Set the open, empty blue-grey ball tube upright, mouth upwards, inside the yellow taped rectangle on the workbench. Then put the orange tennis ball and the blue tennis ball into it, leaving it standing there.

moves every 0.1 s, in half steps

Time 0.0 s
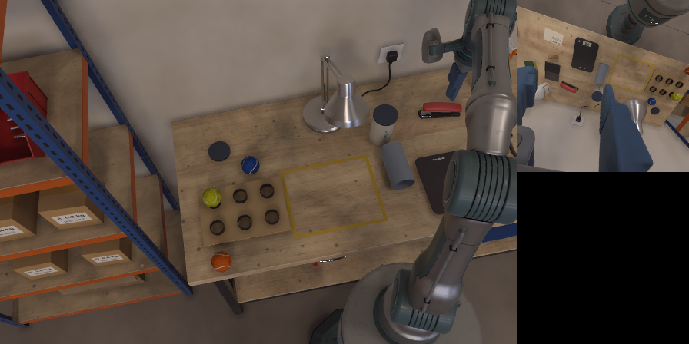C562 R592737421500600500401500484090e569671329

R498498496
R496512498502500498500
R492534500506500494500
R488562501511500489500
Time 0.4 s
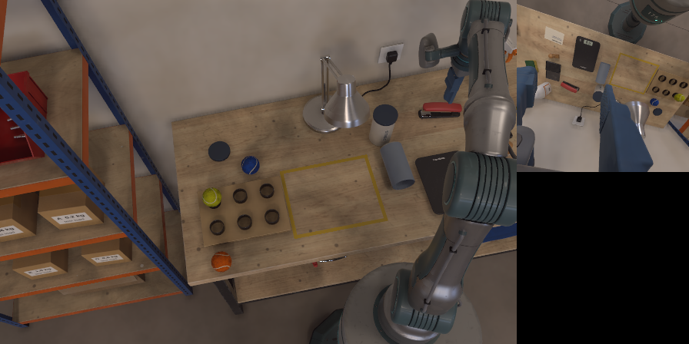C562 R591742422502600502401503484090e568670328

R486588503515500485500
R484604503517500485500
R482608505519498487500
R482608507521496487500
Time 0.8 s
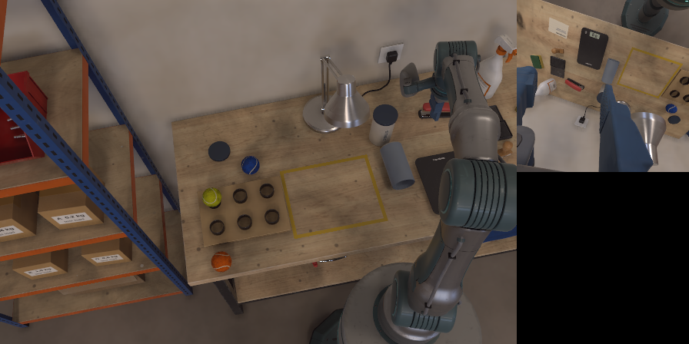C562 R588763423512598513402514484090e566670325

R479610509521496489500
R477612509520494493500
R477612509520494497500
R478612507520494501500
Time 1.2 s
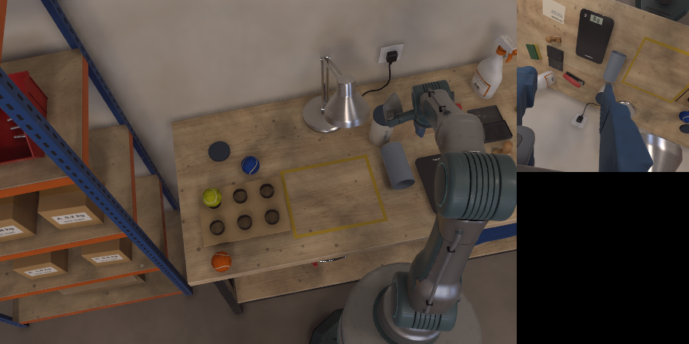C562 R584787426516595527404521483090e565671330

R480612507520494503500
R480612505518494507500
R480612503517496511500
R482610503515496515500
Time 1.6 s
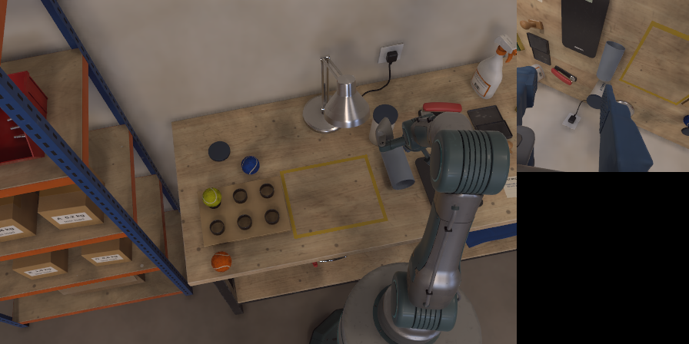C562 R580810427510592538403518481090e567674342

R480610503515498517500
R480608505515500519500
R478608505513502521500
R482608505511502521500
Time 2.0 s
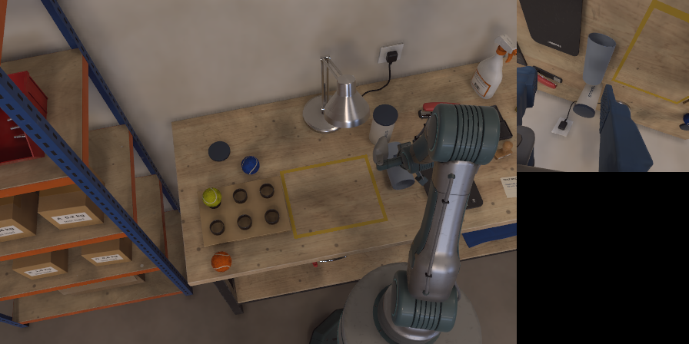C562 R576832429498589546402507482090e571685362

R486610505509502519500
R492598506507502512500
R496578504
R498546502
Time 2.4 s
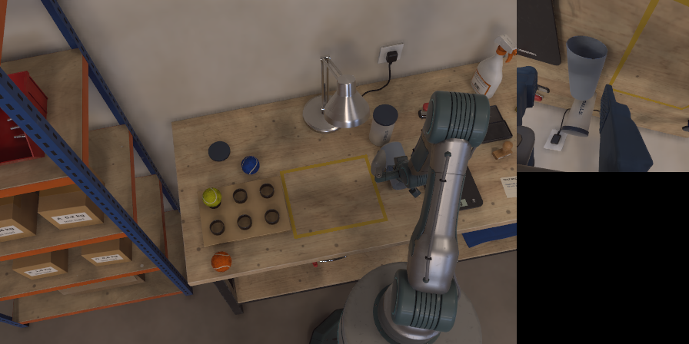C562 R574851430492587549401500483090e576700380

R498518498
hold
hold
hold
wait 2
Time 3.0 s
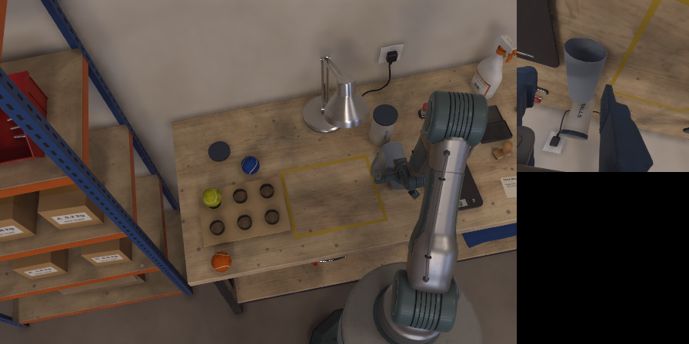C562 R574852430492587549401500484090e577703382

R498496496
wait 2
R498498498
hold
R498502500
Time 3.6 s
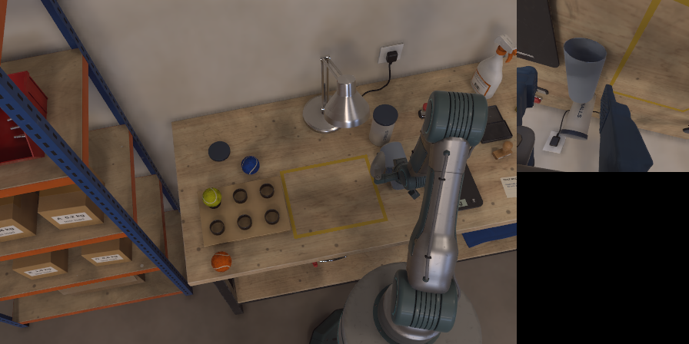C562 R574852430492587549401500484090e576703382

R500520504500500502500
R499540512
R499556522
R494558528
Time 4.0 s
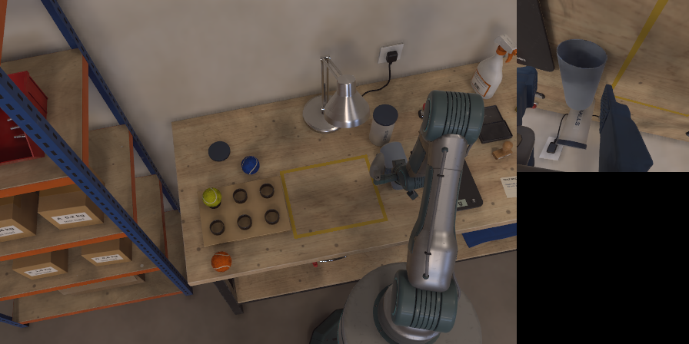C562 R574860433491587549401499484090e577710387

R493552526
R493540520
R497528514
R497520510
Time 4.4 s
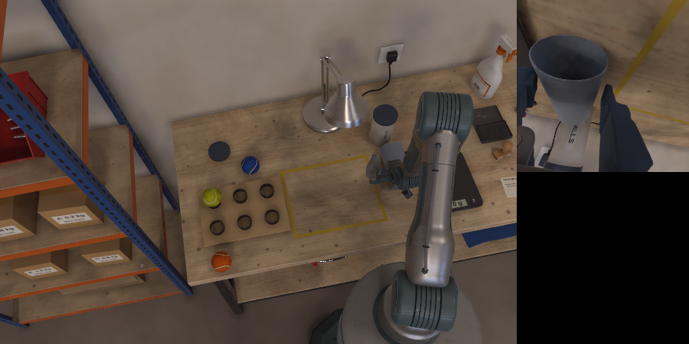C562 R573869438491587549401499483090e577719394

hold
R498502500
hold
R500496498502500500486
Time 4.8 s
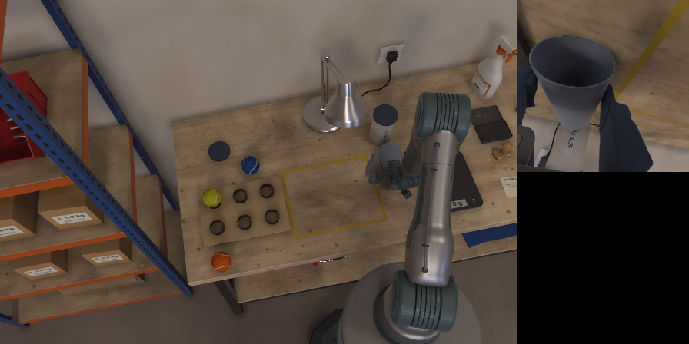C562 R573871439491587549401499484090e577721394

hold
hold
R498498498
hold
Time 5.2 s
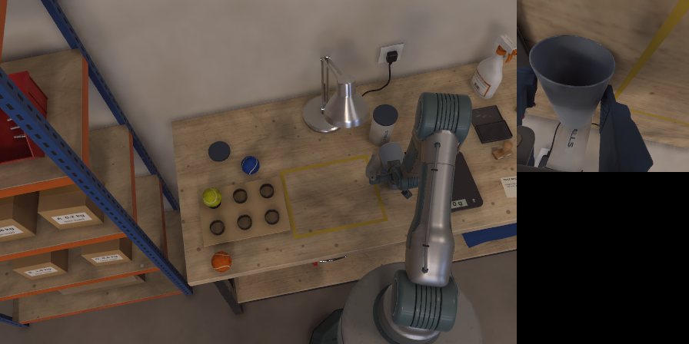C562 R573871439491586550401499484090e577721394

hold
hold
hold
R498494498
